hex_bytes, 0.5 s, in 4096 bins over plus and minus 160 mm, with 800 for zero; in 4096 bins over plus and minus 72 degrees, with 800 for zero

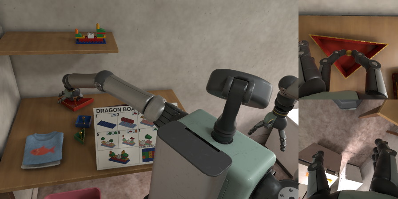R 614 713 814, 0 100 0, -66 0 75, 126, tips 0 -75 145, 23 74 147, 0 74 147, -23 74 147. L -414 881 1275, -8 87 48, 99 0 17, 10, tips 0 16 144, 23 -96 134, 0 -12 146, -23 -96 134. Base. Camera 929, 5 55 83, 100 -8 0

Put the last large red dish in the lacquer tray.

8008008008008008000008008008008008008008008008008008008008DB802678800800800FFF800800800800888851800800800800889852800800800
